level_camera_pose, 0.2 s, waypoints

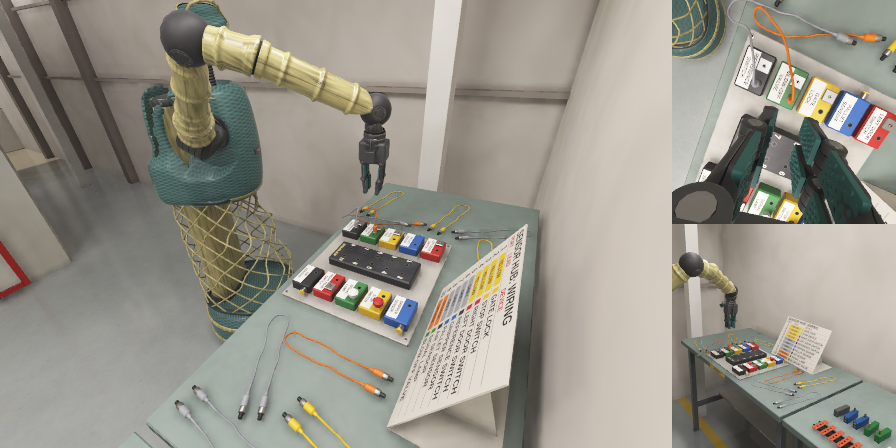R 95 419 898, -2 100 4, 92 3 -38, 25. Base. Camera 1510, -3 52 85, 100 5 0
R524605475498600504592503462025 B500500500

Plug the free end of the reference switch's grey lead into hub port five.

R529598480495599490598503480025
